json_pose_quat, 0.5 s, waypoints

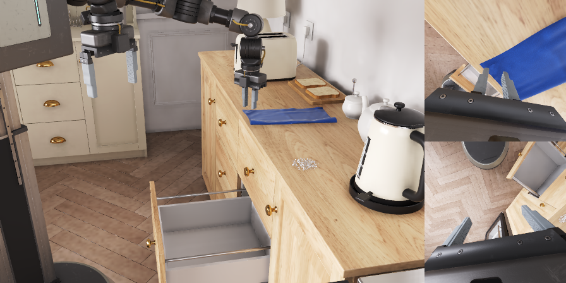R 457 13 1163, 0 0 -100, 0 100 0, 110. L 419 699 893, 1 0 -100, 99 -11 1, 29. Camera 1155 -630 1462, -51 75 -43, 83 56 0
{"right": {"position": [0.457, 0.013, 1.163], "rotation": [0.000, 0.000, -1.000, 0.001], "gripper": 0.110}, "left": {"position": [0.419, 0.699, 0.893], "rotation": [0.001, 0.745, 0.667, 0.004], "gripper": 0.029}}

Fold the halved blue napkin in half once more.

{"right": {"position": [0.457, 0.012, 1.163], "rotation": [0.000, 0.000, -1.000, 0.000]}, "left": {"position": [0.419, 0.698, 0.919]}}
